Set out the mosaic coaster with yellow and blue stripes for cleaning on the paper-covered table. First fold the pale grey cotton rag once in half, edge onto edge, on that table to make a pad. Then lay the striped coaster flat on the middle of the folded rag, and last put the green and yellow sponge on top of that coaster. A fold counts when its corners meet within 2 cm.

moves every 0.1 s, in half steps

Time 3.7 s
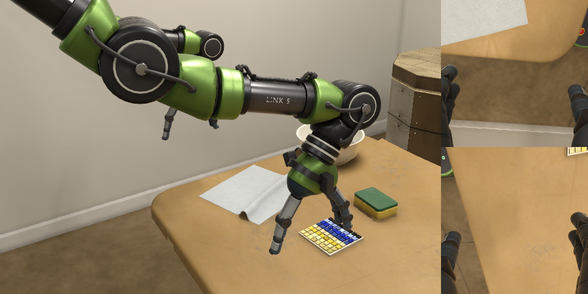C526 R531623410500600500589500546126t500425646i512574647m488574647e467538396 L470624537500600500411500454126t500575645i512426647m488426647e413537508

R496498500t500501500i500499500m500499500 L496498500t500499500i500501500m500501500
R501494514506492498500t500509500i500491500m500491500 L506494496498508494500t500491500i500509500m500509500
R508490539514478495500t500512500i500488500m500488500 L525490492497522486500t500488500i500512500m500512500
R514482569525458492500t500511500i500489500m500489500 L543482485494540474500t500489500i500511500m500511500
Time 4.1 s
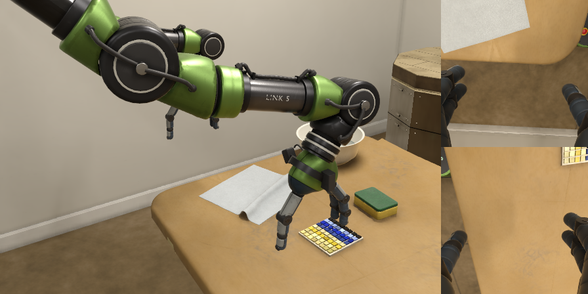C526 R532622414501600505585496552112t500435646i512564647m488564647e467538397 L472623536505600499408504461112t500566646i512436647m488436647e412538507

R516476595533442488500t500510499i500490499m500490499 L559474480494556468500t500489500i500511500m500511500
R513470611537430486500t500511500i500489500m500489500 L562466474492568463500t500489500i500511500m500511500
R509466615537426486500t500511500i500489500m500489500 L562460470494574464500t500489500i500511500m500511500
R501462610533424486500t500512500i500488500m500488500 L554458467496576466500t500489500i500511500m500511500
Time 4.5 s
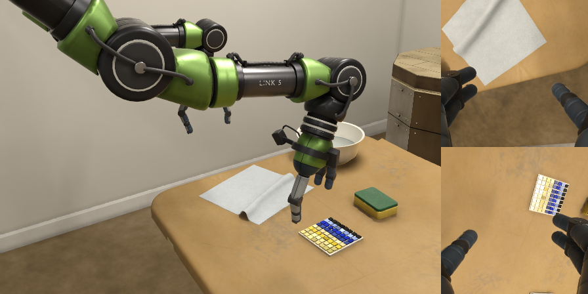C526 R535618431502597524561479576090t500446646i512553647m488553647e465539401 L483618532521597490402521494090t500554646i512447647m488447647e411541504

R495458606531422486500t500511500i500489500m500489500 L546456465498576468500t500489500i500511500m500511500
R487458601529420486500t500511500i500489500m500489500 L536452464502576472500t500489500i500511500m500511500
R484456597525420486500t500511500i500488500m500488500 L528450464504578476500t500489500i500511500m500511500
R478456593523420485500t500512500i500488500m500488500 L522450465507580478500t500489500i500512500m500512500
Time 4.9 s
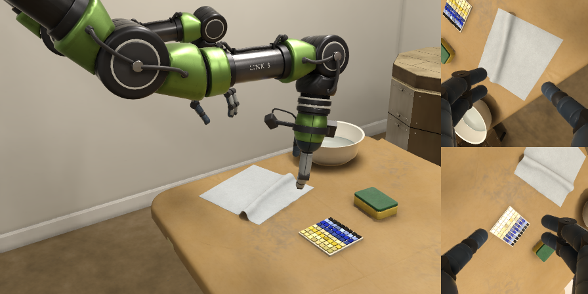C526 R533610451493591541512460591060t500461646i512538647m488538647e462540406 L491609525530592476418538543062t500540646i512461647m488461647e408544499

R476456587519420483500t500512500i500488500m500488500 L516450467509580481500t500488500i500512500m500512500
R473456578517418483500t500512500i500488500m500488500 L506450470513580485500t500488500i500512500m500512500
R469456574513418483500t500512500i500488500m500488500 L500448472515580487500t500487500i500513500m500513500
R467456568511418481500t500506499i500496499m500496499 L494448476519580491500t500495499i500504499m500504499
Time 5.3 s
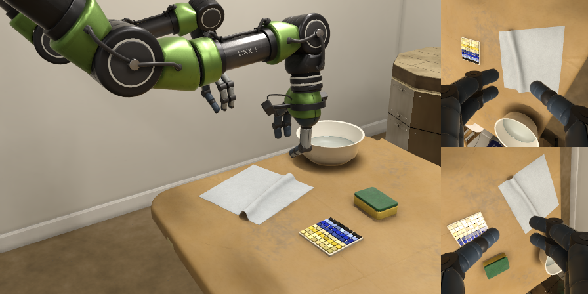C526 R528603466480588543464453580033t500475646i512524647m488524647e459541411 L493600520525592469452540578033t500526646i512475647m488475647e405547496

R468458562507418480500t500515495i500488497m500488497 L489446481520578493500t500485495i500511497m500512497
R468460558505418478500t500505499i500496499m500496499 L485446487524578496500t500496499i500503499m500503499
R470460554504418476500t500513496i500489497m500489497 L480446493528576498500t500487496i500510498m500510498
R473458550502420476500t500496502i500502501m500502501 L476444498532576502500t500504502i500500501m500499501
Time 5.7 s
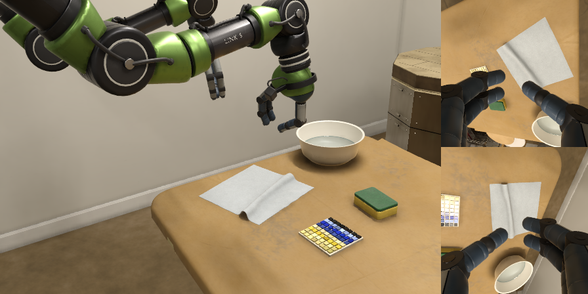C526 R523596476472590533424458550014t500485643i512516645m488516645e455542415 L490591518514596474495527596016t500516643i512482645m488482645e402550492

R475458546498420474500t500495502 L474442502536574504500t500496499i500504499m500504499
R477456545496422472500i500505502m500505502 L473442508536568506500t500506503i500497502m500497502
R481456543494422470500 L473446510534560506500i500497501m500497501
R485454541492424465500 L477454511530548506500
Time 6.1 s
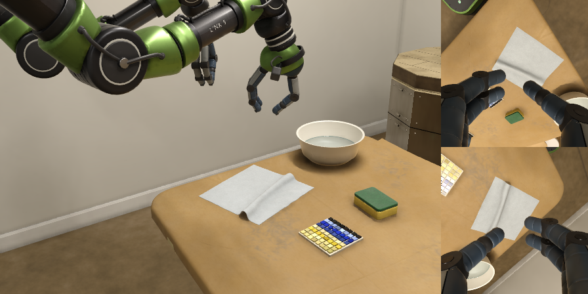C526 R520589483476595518404474509024t500479645i512520646m488520646e451542419 L486582520503600492533507594022t500520645i512481646m488481646e399553489

R487454541490424463500 L481462511524536506500
R492454538488430463500 L488476507516524505500t500501500
R494456534488438467500 L494486504
R496462528490450471500
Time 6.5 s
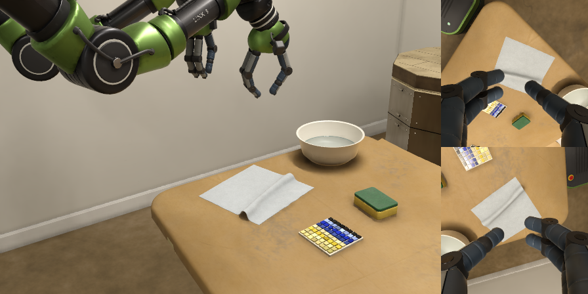C526 R519581490492600504405494470025t500479645i512520646m488520646e447543422 L484578522500600500546500589024t500521646i512479646m488479646e397554487

R497468522491462477500
R497480512495476486500
R500488506499488492500
hold
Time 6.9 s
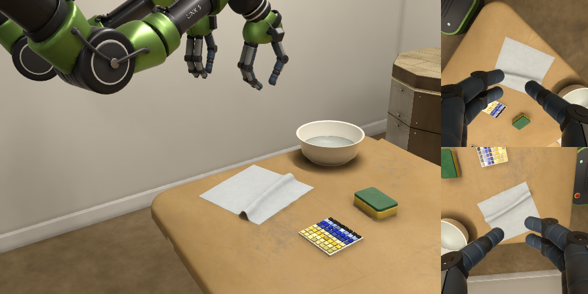C526 R519578492501600500410501456025t500479645i512520646m488520646e445543423 L484578522500600500546500589024t500521646i512479646m488479646e397554487

hold
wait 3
R496496498 L496498498
R494496496
hold
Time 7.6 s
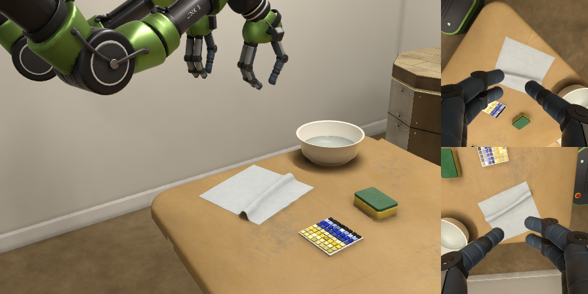C526 R519578492501600501410501456025t500479645i512520646m488520646e445544423 L484578522500600500546500589024t500521646i512479646m488479646e397554487

R496498498 L496498498
hold
L498498498
hold
R498500498 L498500498
R498506498e504504502 L498506498e502508500
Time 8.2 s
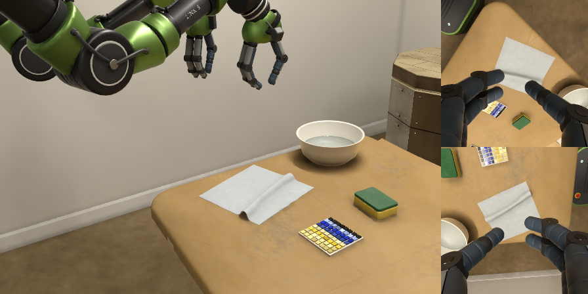C526 R519578492501600501410501456025t500479645i512520646m488520646e445544423 L484578521500600500546500589024t500521646i512479646m488479646e397554487

R498516498e504514502 L498514498e502516500
R498526498e504524502 L498526498e502528500
R498534498e504534502 L498534500e502536500
R498542498e504542502 L498544500e502544500
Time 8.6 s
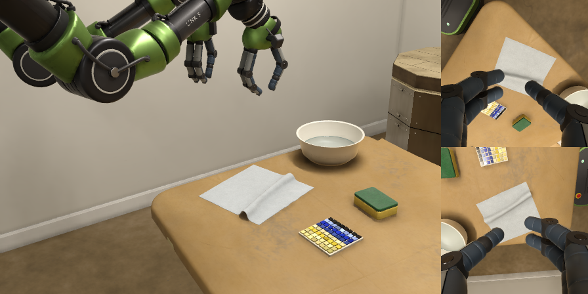C526 R519582492501600500410501456025t500479645i512520646m488520646e445548423 L484582521500600500546500589024t500521646i512479646m488479646e397558487

R498552498e504546502 L498552500e500550500
R498560500e502548502 L498560498e498552500
R498560500e502548502 L498560498e498552500
R498554500e502548502 L498554498e500550500
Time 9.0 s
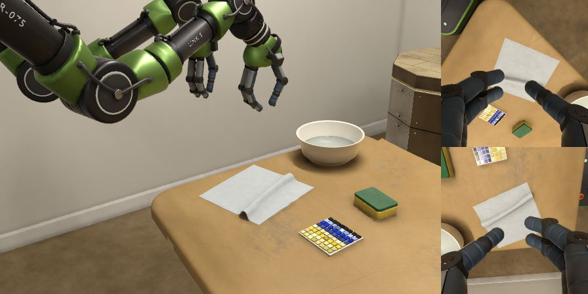C526 R519592492501600500410501456025t500479645i512520646m488520646e444557422 L484592521500600500546500589024t500521646i512479646m488479646e396567487

R498548498e504548502 L498548498e502550500
R498548498e504548502 L498548498e502550500
R498550498e504548502 L498550500e502550500
R498548498e504548502 L498548500e502550500
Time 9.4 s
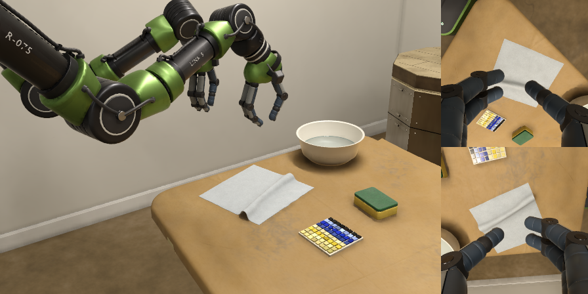C526 R519601492501600500410501456025t500479645i512520646m488520646e444566422 L483601521500600500546500589024t500521646i512479646m488479646e396576487

R498550498e504548502 L498548500e502550500
R498548498e504548502 L498548498e502550500
R498550498e504548502 L498550498e502550500
R498548498e504548502 L498550498e502550500
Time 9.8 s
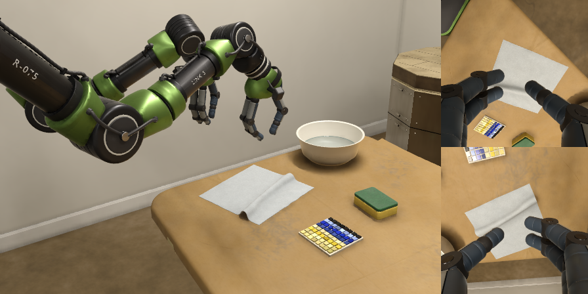C526 R519610492501600500410501456025t500479645i512520646m488520646e444575422 L483610521500600500546500589024t500521646i512479646m488479646e396585487

R498548498e504548502 L498548498e502550500
R498550500e504548502 L498550500e502550500
R498550500e504548502 L498548500e502550500
R498548500e504548502 L498548500e502550500
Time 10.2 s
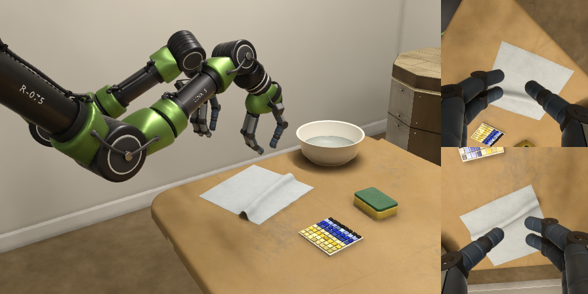C526 R519619492501600501410501456025t500479645i512520646m488520646e444583422 L483619521500600500546500589024t500521646i512479646m488479646e396594487

R498550498e504548502 L500550498e502550500
R498548498e504548502 L500548498e502550500
R498550498e504548502 L498550498e502550500
R498548498e504548502 L498548498e502550500
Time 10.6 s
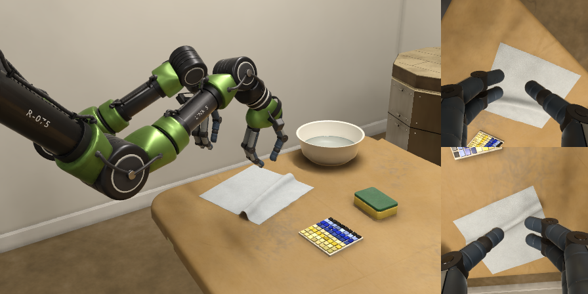C526 R519628492501600500410501456025t500479645i512520646m488520646e444592422 L484628521500600500546500589024t500521646i512479646m488479646e396602487

R498548498e504548502 L498550500e502550500
R498548500e504548502 L498548500e502550500
R498548500e504548502 L498548500e502550500
R498550500e504548502 L498550498e502550500
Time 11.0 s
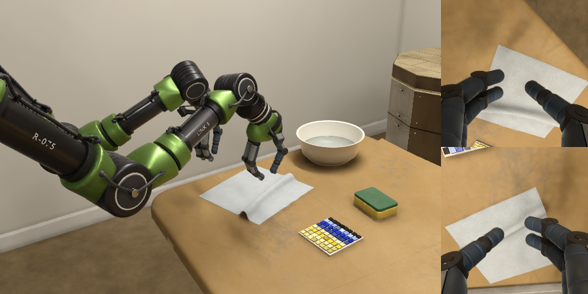C526 R519637492501600501410501456025t500479645i512520646m488520646e444601422 L483637521500600500546500589024t500521646i512479646m488479646e396611487

R498548498e504548502 L498548498e502550500
R498550498e504548502 L498550498e502550500
R498548498e504548502 L500548500e502550500
R498550498e504548502 L500550500e502550500
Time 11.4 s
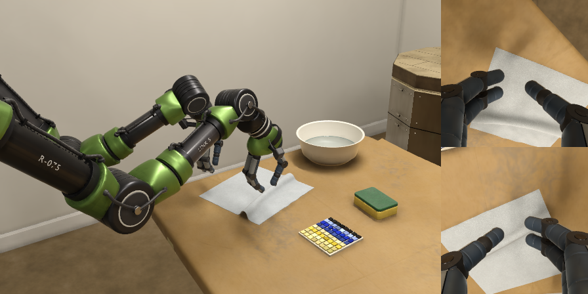C526 R519646492501600500410501456025t500479645i512520646m488520646e444610422 L483646521500600500546500589024t500521646i512479646m488479646e396620487

R498548498e504548502 L500548500e502550500
R498544500e504548502 L498544498e502550500
R498536500e506546504 L498536498e506548500
R500526500e506534504 L498526498e504538500
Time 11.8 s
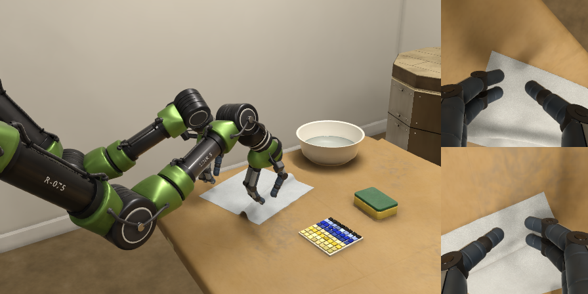C526 R519653492501600500410501456025t500479645i512520646m488520646e445619423 L483653521500600500546500589024t500521646i512479646m488479646e397629487

R500516498e504520502 L498516500e504522500
hold
hold
hold
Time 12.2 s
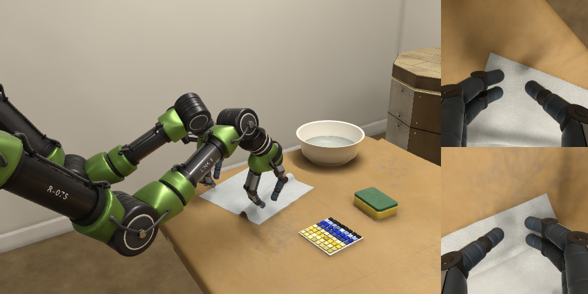C526 R519656492501600501410501456025t500479645i512520646m488520646e445622423 L483656521500600500546500589024t500521646i512479646m488479646e397632487

hold
R500508498 L502508498
R502518496 L504518496502500498500
R504526494 L504526494
R504528496 L502528494
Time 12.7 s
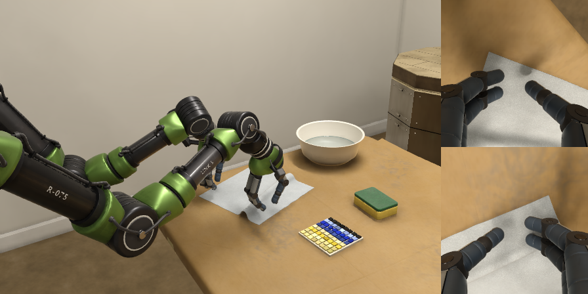C526 R519658492501600501410501456025t500479645i512520646m488520646e445622422 L484658521501600501546499589024t500521646i512479646m488479646e396632487

R502524496 L502524496
R500516498500500500500 L500518498
R498510498 L500512500
R498506498
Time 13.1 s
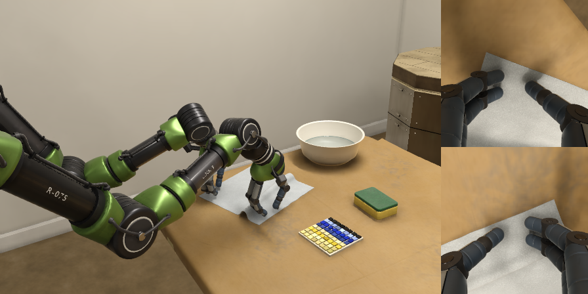C526 R520662491501600500410501456025t500479645i512520646m488520646e445623422 L485662521501600501546499589024t500521646i512479646m488479646e396633487

R498506498 L498504500
R498504500
R496504498 L496504498
R496502496 L496504496
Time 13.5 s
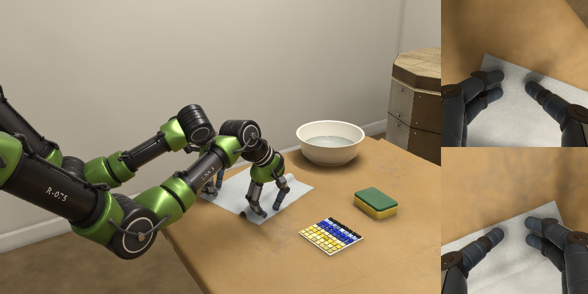C526 R520663491501600500410501456025t500479645i512520646m488520646e444623422 L484663521501600501546499589024t500521646i512479646m488479646e395633487

R493504491 L493502491
R489504485 L489500487
R483502479 L481502481
R478502470 L475502476
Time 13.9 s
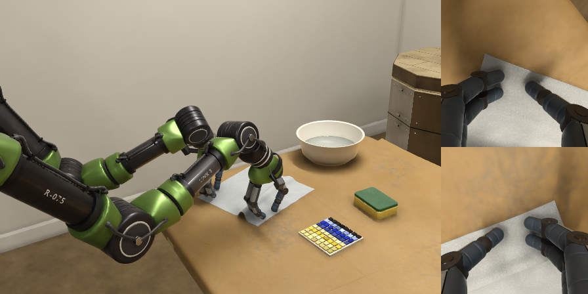C526 R518663489501600501410501456024t500478645i512520646m488520646e443624420 L483663519501600501546498589024t500521646i512480646m488480646e394634486

R474504464i500501501 L470504470
R471504460 L466504466i500499501m500500501
R469504458 L462504463
R467504456i500502501m500501501 L460504463m500499501
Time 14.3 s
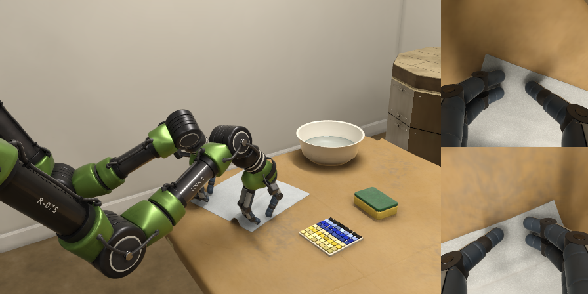C526 R514663483501600501410502456024t500478645i512519646m488520646e439629415 L478663514501600501546498589023t500521646i512481646m488481646e388636483

R469504458i500503501 L464504466
R473504460 L468504468i500497501m500497501
R478504469i500504502 L474504472
R484504475m500502501 L479504479m500496501
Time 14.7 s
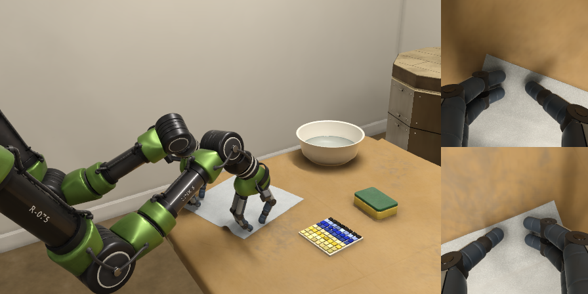C526 R509663477501600501410502456024t500478645i512519646m488519646e434633410 L472663508501600501546498589023t500521646i512481646m488481646e383638481

R487504483 L485504487i500496502
Ri500505501 L490504493m500496501
Rm500502500
Li500495501m500496501
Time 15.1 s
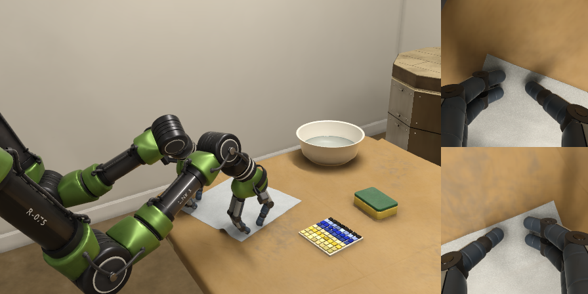C526 R508663475501600501410501456024t500478645i512520646m488520646e433633409 L471663507501600501546498589023t500521646i512481646m488480646e382639481

Ri500505501m500503501
hold
R500494500 L500496500
R502480502 L502482502
R519462517500502500500 L513464517
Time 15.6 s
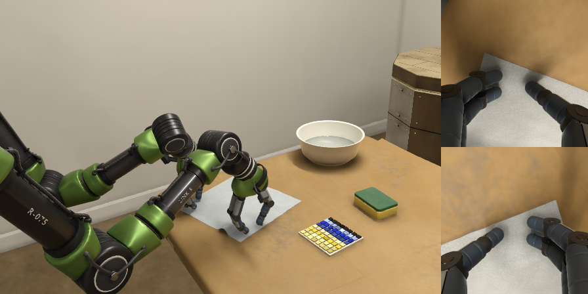C526 R508661475501600500410501456027t500478645i512524647m488522647e434633409 L471662507501600501546499589027t500521646i512477647m488477647e382639481

R540446539500504500500i500499500m500500499 L530446534500496500500i500501500m500501500
R562454560500508500500i500497499m500499499 L547452553500492500500i500502500m500502500
R577474575500510500500 L562470566500490500500i500503499m500503499
R585492582500512500500m500499500 L569490575500488500500
